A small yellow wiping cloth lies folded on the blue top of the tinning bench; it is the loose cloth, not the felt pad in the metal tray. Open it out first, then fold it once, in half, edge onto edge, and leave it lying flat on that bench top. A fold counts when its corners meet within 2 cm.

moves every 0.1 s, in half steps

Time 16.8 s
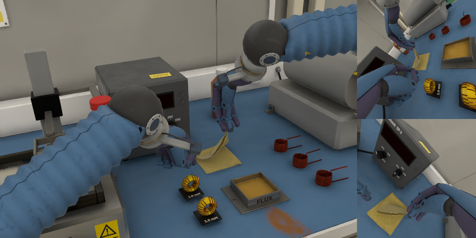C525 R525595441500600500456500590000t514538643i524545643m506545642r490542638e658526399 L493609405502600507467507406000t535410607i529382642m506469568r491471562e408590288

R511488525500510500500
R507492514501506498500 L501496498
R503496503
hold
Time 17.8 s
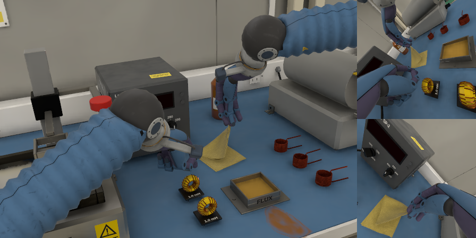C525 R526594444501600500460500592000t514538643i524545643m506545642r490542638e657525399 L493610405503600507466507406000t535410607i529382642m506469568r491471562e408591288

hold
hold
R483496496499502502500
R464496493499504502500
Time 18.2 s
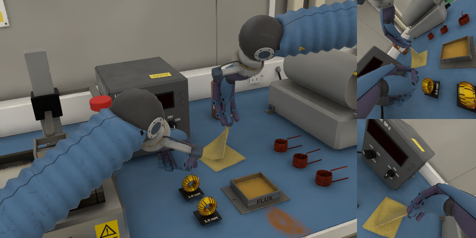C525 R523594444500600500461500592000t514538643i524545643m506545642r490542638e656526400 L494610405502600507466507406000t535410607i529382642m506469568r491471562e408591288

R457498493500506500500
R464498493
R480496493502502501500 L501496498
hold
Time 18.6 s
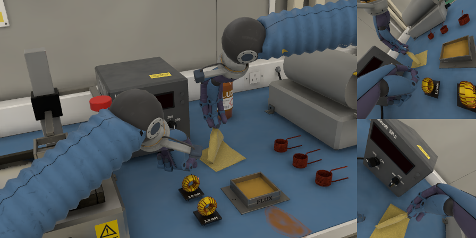C525 R517594443500600500464500593000t514538643i524545643m506545642r490542638e648525401 L493610405503600507466507406000t535410607i529382642m506469568r491471562e408591288

Rt502516498
hold
hold
hold
L524498502
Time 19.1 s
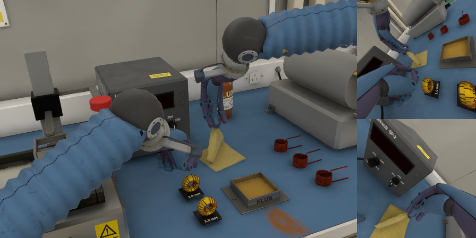C525 R517594443500600500464500593000t514538643i524545643m506545642r490542638e648525401 L493610405503600507466507406000t535410607i529382642m506469568r491471562e408591288

L547500506
L562504513
R503496500 L561506520
L549510520
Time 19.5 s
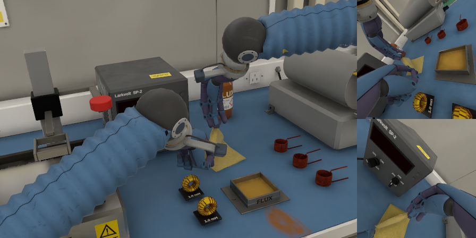C525 R517594443500600500464500593000t514538643i524545643m506545642r490542638e648525401 L505612408503600506466507406000t535410607i529382642m506469568r491471562e414593296

L528512516
R501496498 L515514510
L509512505
L503506503
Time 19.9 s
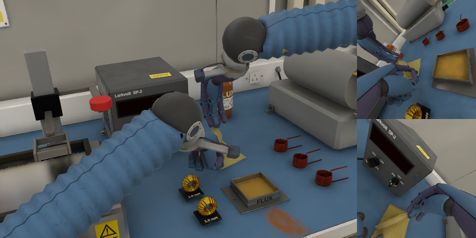C525 R517594443500600500464500593000t514538643i524545643m506545642r490542638e648525401 L509614410503600507466507406000t535410607i530380641m506469568r491471562e417595299

hold
Li500503501
L501502498
hold
L501504498i500503501
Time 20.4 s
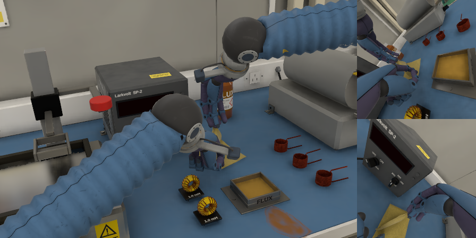C525 R517594443500600500464500593000t514538643i524545643m506545642r490542638e648526401 L509615411503600508466508406000t535410607i530380641m506469568r491471562e417596299

L500508497
L500510497i500504502
hold
hold
Li499506502
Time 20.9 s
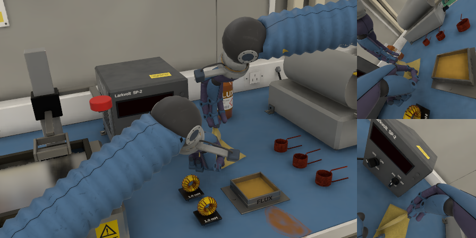C525 R517594443500600500464500593000t514538643i524545643m506545642r490542638e648526401 L509615411504600509466510406000t535410607i530379641m506469568r491471562e417596299

Li499507502
hold
Li499508503
hold
Li499509503
Li499509503
Li499509504
Li499510504
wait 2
Li499510504
Li499511504
hold
Li499511503
hold
Li499511503
hold
Li499511503
R509496508500504500500
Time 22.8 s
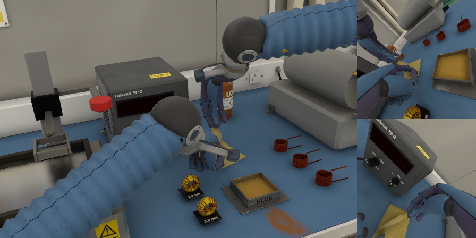C525 R517594443500600500464500593000t514538643i524545643m506545642r490542638e648526401 L509615411504600509467510406000t535410607i530382642m506469568r491471562e417597299

R520496522500508500500
R530496536500510500500
R534496544500512500500
R531498547500514500500 Li498509504
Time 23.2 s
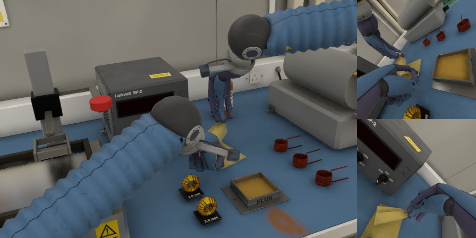C525 R523594450500600500471500596000t514538643i524545643m506545642r490542638e651526401 L509615411504600509467510406000t535410607i530383642m506469568r491471562e417597299

R527502549500514500500e496504502
R524508549501512498500
R523510550501512498500 Li499509503
R520518548500514500500
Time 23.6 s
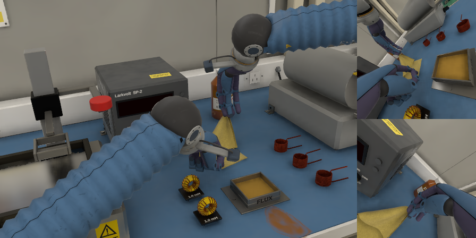C525 R527596460500600500479500598000t514538643i524545643m506545642r490542638e651527401 L509615411504599509466510406000t535410607i529382643m506469568r491471562e417597299

R517526545502514501500
R513530537502514501500 Li499508502
R508526528500510500500
R504514517501506498500
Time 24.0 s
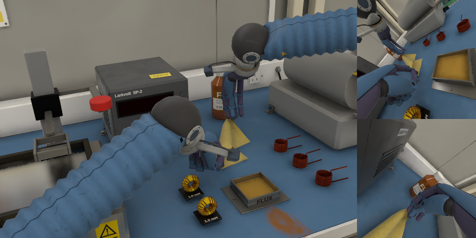C525 R531602470500600499490501599000t514538643i524545643m506545642r490542638e649531402 L509615411504599509466510406000t535410607i529383642m506469568r491471562e417597299

hold
hold
Ri497490496 Li499507503
hold
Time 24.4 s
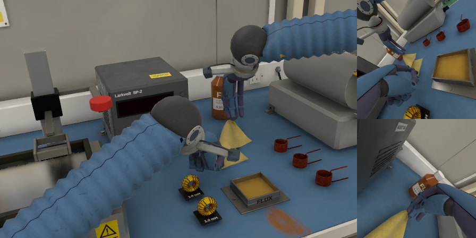C525 R531603471500600500491500600000t514539643i523544642m506545642r490542638e649531402 L509615411504599509466510406000t535410607i529382642m506469568r491471562e417597299

R501498498
Li500507502
Rt502516497
hold
Le504494508
Ri497490495m500493497 Le495476509
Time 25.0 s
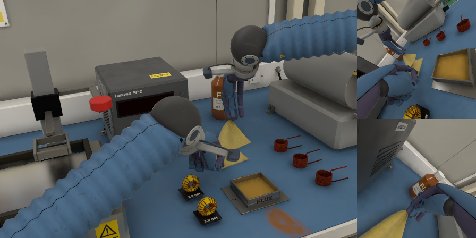C525 R531603471501600500491500600000t514540643i523543643m506545642r490542638e649531402 L509615411504599509467510406000t535410607i530382642m506469568r491471562e416596299

Rt502516498 Le488456508
Rt502516498 Li499507502e484442510
Le485436511
L500508497e488436511
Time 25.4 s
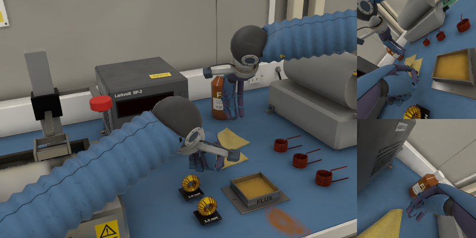C525 R531603470501600500491500600000t514540643i524542642m506546643r490542638e649531402 L509615411504599509467510406000t535410607i529382642m506469568r491471562e412585299

Rt501498500i499503500m500499499r500504500 Li499506503e491436511
Le493438512
Rt501500500i499501500 Li500506503e494438513
Rt501506500i499497499m500498499 Li500506502e497438513
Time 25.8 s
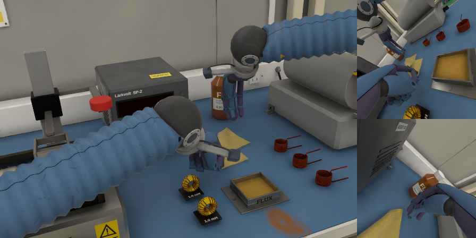C525 R531603470501600500491500600000t514538643i524546643m506546642r490545638e649531402 L509615411504599509467510406000t535410607i529382642m506469568r491471562e409571300

Rt501503500i499498499 Le501438514
Le503438515
Rm500498499
Rt501502499i500498499m500499499 Le505484512
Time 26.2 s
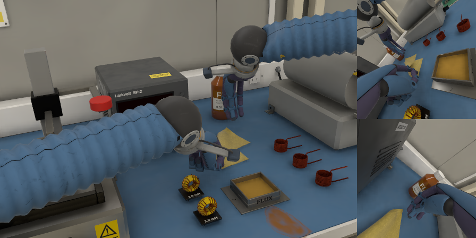C525 R531603470501600500491500600000t514538643i523546643m506546642r490546638e649531402 L509615411504599509467510406000t535410607i529382642m506469568r491471562e409560300

Li500506502
Ri500499499
Rt500499500m500499500
Ri499499500
Rm499499500 L500508497
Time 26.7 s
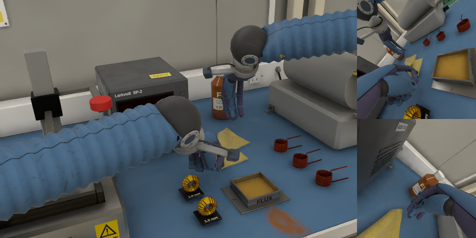C525 R531603470501600500491500600000t514538643i524546643m506547643r490546638e649531402 L509615411504599509467510406000t535410607i530382642m506469568r491471562e408559300

R498502496t500500499 L491508495
R494508492 L482508493i499506502
R490510487i500499499 L476508491
R490510487t500498500 L474506491
